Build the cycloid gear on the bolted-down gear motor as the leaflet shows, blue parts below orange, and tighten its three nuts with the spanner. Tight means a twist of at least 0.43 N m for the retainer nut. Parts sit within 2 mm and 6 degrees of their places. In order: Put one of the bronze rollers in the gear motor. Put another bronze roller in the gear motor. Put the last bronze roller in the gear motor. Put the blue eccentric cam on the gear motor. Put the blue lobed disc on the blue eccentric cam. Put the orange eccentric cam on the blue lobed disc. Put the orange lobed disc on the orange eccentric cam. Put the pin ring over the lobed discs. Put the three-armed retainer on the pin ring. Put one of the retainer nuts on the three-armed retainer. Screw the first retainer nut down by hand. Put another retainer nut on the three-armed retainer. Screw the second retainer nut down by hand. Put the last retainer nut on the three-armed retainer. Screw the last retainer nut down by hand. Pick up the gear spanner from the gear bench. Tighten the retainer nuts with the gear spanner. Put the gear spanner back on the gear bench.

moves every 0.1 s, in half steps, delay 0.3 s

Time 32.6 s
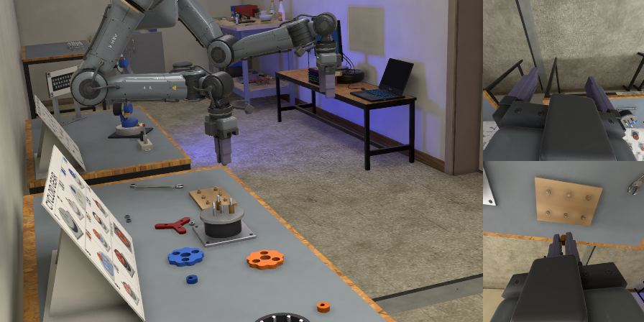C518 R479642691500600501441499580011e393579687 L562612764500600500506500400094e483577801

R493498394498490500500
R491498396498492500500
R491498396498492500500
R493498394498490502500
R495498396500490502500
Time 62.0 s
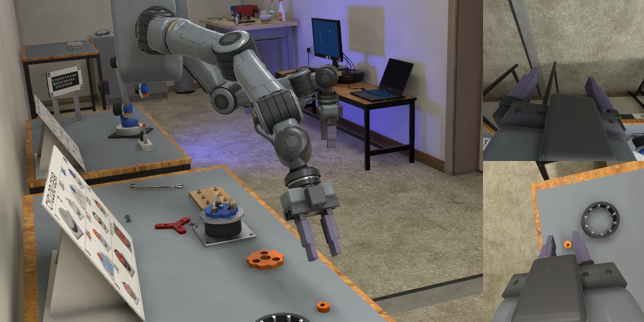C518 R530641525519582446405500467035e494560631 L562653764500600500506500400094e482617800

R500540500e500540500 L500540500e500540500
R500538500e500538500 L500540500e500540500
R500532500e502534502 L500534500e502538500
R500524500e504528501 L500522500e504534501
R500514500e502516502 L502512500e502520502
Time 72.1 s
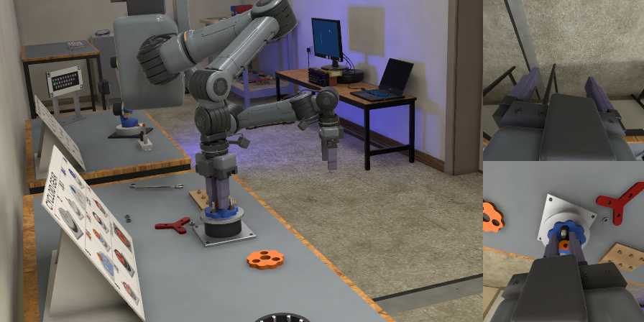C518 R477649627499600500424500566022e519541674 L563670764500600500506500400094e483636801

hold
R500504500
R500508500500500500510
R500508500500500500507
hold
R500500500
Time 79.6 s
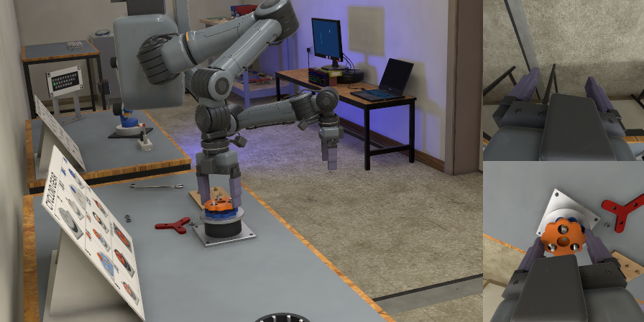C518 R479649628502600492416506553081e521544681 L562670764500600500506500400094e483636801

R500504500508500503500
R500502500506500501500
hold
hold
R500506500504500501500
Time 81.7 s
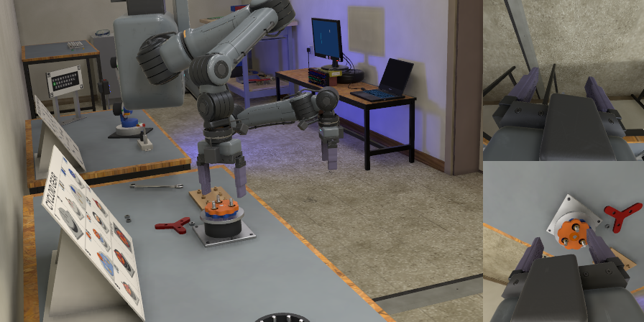C518 R482639619503600495411505546087e518538677 L563670764500600500506500400094e483635801

R537498394479472493460e487516453
R537498392479472493460e485516452
R537498392477470495472e483518452
R537500394475472496500e483522454
R537500394475472496500e483526454
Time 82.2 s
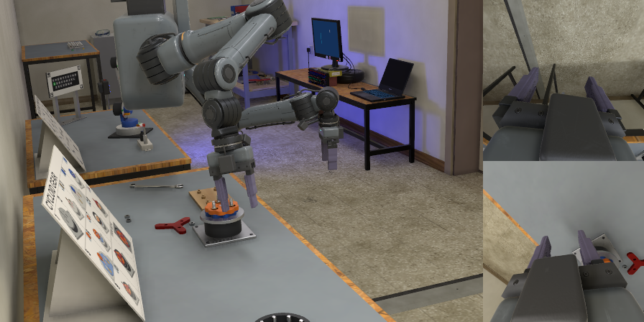C518 R492639589513597479403517517048e515541664 L562670764500600500506500400094e483635801

R537498394475472498500e481530452
R537498392474474500500e479530455
R537498394474474500500e475532453
R537498394474474500500e470534450
R537498394474474500500e466538450
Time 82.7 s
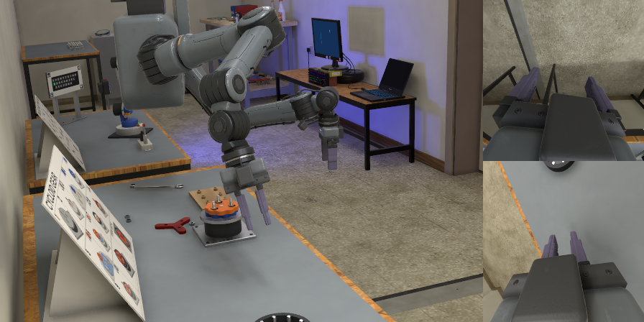C518 R502638559523590464403520486027e510547651 L563670764500600500506500400094e483635801

R537496394472474502500e462542449
R535498394470476502500e456542450
R534504400468476503500
R531516409468476505500
R524546432478484503500
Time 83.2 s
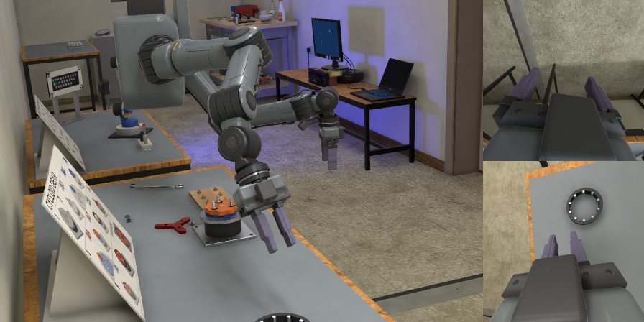C518 R512637530532580450410511459027e501557636 L562670764500600500506500400094e483635800

R515570453
R507570477
R501554492
R502532500
R500512500
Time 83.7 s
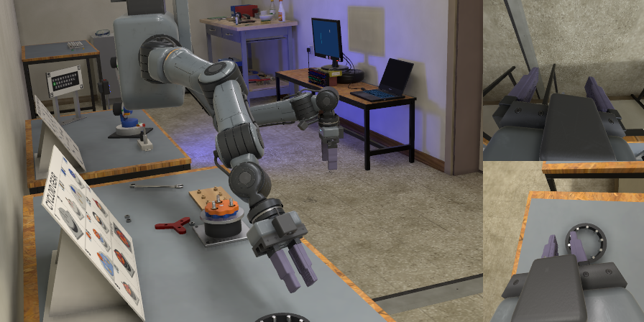C518 R519649511538571441416500445027e485575624 L562670764500600500506500400094e483635800

hold
hold
hold
hold
R500516500500498500500
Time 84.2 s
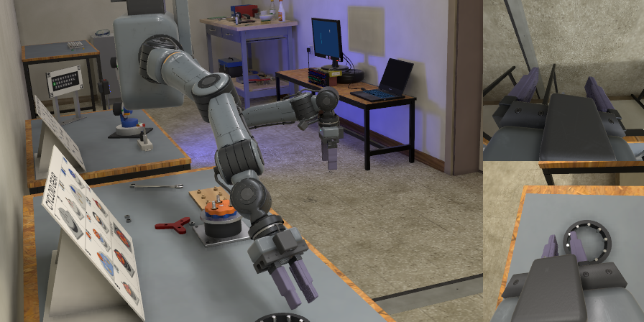C518 R519654510538571441416500446027e481581622 L562670764500600500506500400094e483635801

R500532500
R496536501e482536499
R498532500e482538501
R502522502e486522500
R500508500e496508501
Re500502502
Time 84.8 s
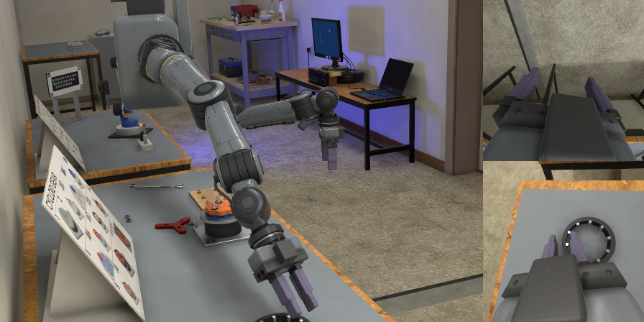C518 R518660510539571441417500445027e478586621 L562670764500600500506500400094e483635800

hold
hold
R500502500500500500473
hold
hold
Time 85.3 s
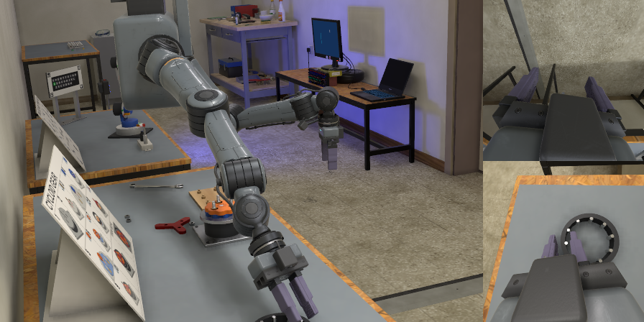C518 R518662510539571441417500445027e476590622 L563670764500600500506500400094e483635801

hold
hold
hold
hold
hold
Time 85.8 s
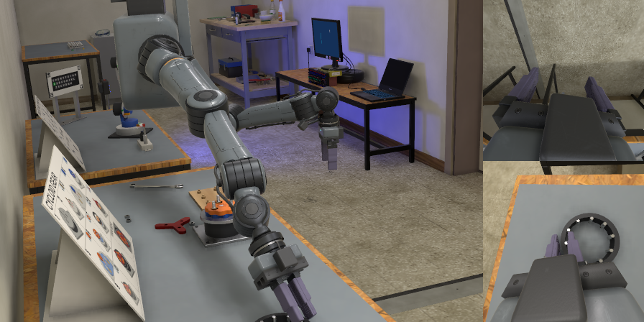C518 R518663510539571441417500445014e476590621 L562670764500600500506500400094e483636801

R500478500
R500454502
R501432510
R495422521500502500500
R487436538508514501500
R480458555518528501500
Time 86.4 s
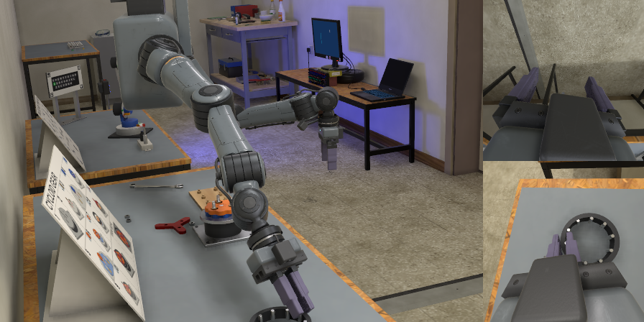C518 R518658511539571441417500445014e481586623 L562670764500600500506500400094e483636801

R472478575525540502500
R469490589525546504500e568454565
R466496598523550505500
R464496600521552505500
R462498602517552506500
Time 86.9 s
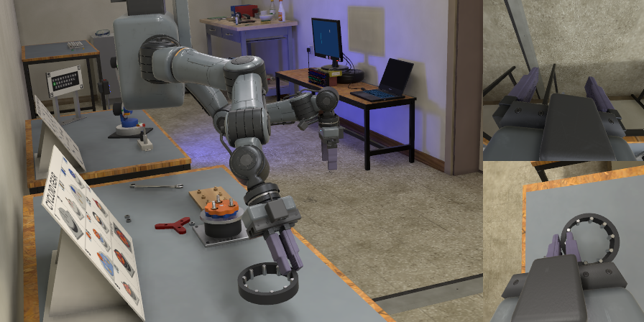C518 R514643523527578443407505462014e501572635 L562670764500600500506500400094e483635801

R462496602513552508500
R462496602511552508500e537478573
R464494602509554509500e531476572
R462494602506554511500e527482575
R462494602502554512500e526486581
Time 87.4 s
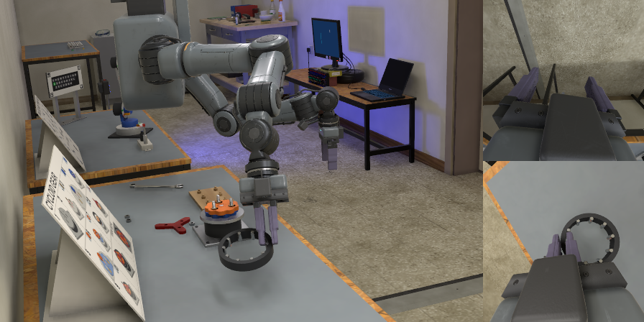C518 R504642551499587451401504511014e516564656 L562670764500600500506500400094e483636801

R462494602498554512500e522492580
R462492602494554515500e515496577
R462492602492552517500e514500579
R465492604488550518500e508496580
R462490602484550518500
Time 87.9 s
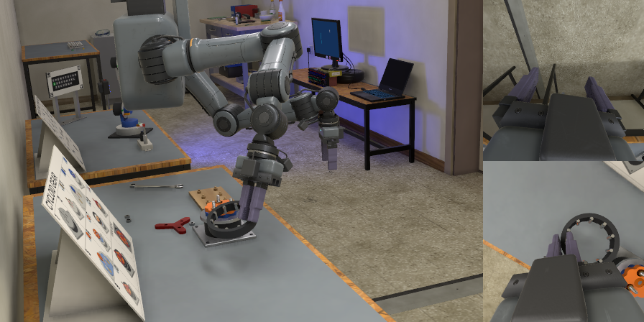C518 R494640579469587462419496558014e524558678 L562670764500600500506500400094e483635801

R464490600484548518500
R470500585484542518500
R477512566486532516500
R485526539491518509500
R494534515
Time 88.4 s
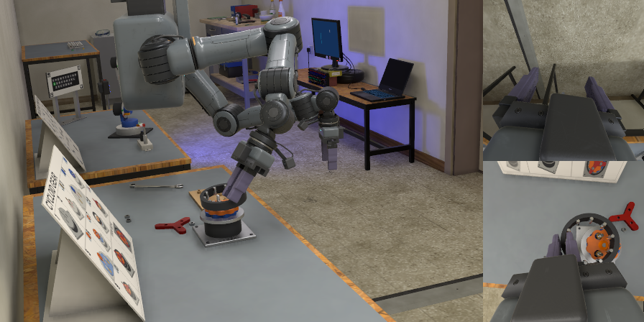C518 R484637608442577474455496589014e525557699 L562670764500600500506500400094e483636801

R499524504
hold
R502500500
hold
hold
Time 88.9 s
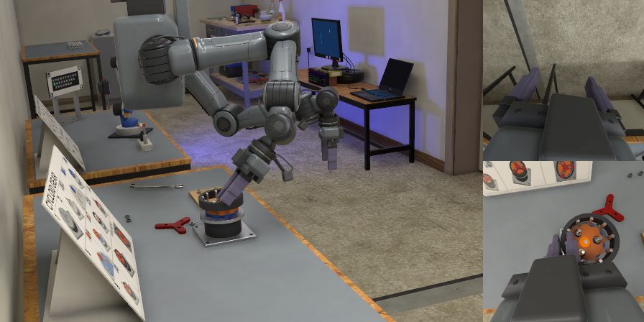C518 R480643617433571478469500595014e526561704 L562670764500600500506500400094e483636801

R500500498
R499502496
R500506498
R500510500
hold
hold
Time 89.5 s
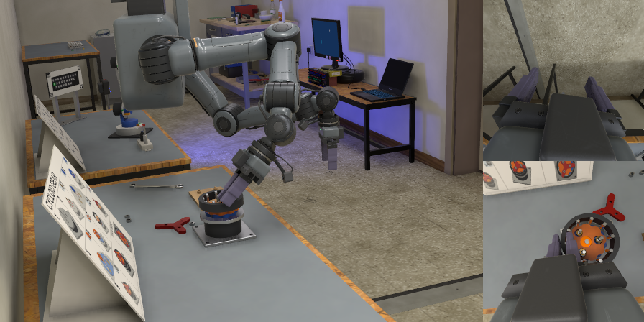C518 R480643617433571478469500595014e526562703 L562670764500600500506500400094e483636801

hold
R500504500
R500508500
R500508500
R500506500500500502510
R500504500500500502506
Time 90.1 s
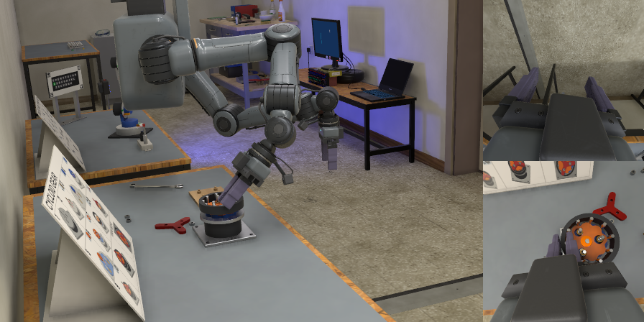C518 R480645617433571478469500595014e526563703 L562670764500600500506500400094e483636801

hold
R500500500
hold
hold
hold
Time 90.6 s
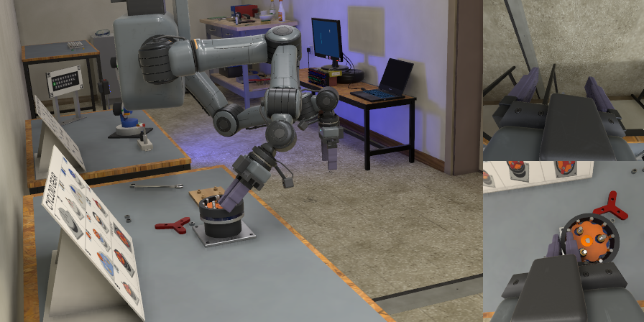C518 R480647617432570478469500595018e526564703 L562670764500600500506500400094e483636801

hold
R500498500 L500498500
R500490500e499484496 L500490500e500490500
R500480500e499474496 L500480500e500478500
R502472500e500468498 L500470500e498470500
R500464500e500464500 L500464500e500464500
R500456500e500458502 L500456500e502460500
